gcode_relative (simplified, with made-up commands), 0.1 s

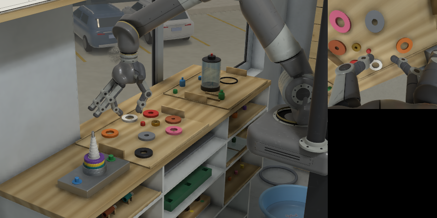R 576 214 80, 0 1 -100, 53 85 1, 46, tips 0 -36 175, 30 125 157, 0 34 178, -30 125 157. Base. Camera -487 1555 812, 52 -76 -39, -82 -57 1

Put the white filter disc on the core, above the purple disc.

G91 G1 X7.9 Y-9.2 Z-1.9 A0.0 B0.2 C3.7 S45.7
